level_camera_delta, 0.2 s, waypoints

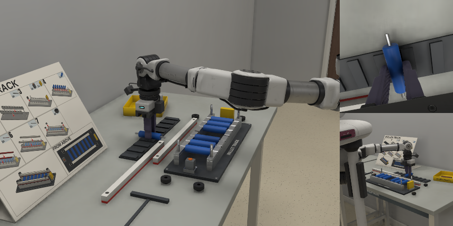R -67 510 1227, 0 100 0, 38 0 93, 20. Base. Camera 1354, 0 34 94, 100 1 0

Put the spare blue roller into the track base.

R500490500500500500480 B500500500
